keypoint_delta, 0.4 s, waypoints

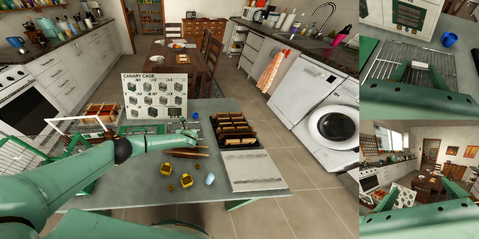R 257 -66 289, -44 7 90, 84 -32 44, 110. L 30 593 469, -4 64 76, 100 1 5, 56. Base. Head 10 47. Camera 614, 0 73 69, 100 0 0

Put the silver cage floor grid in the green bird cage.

R499500500 L499504504463498499542500504 B500500500
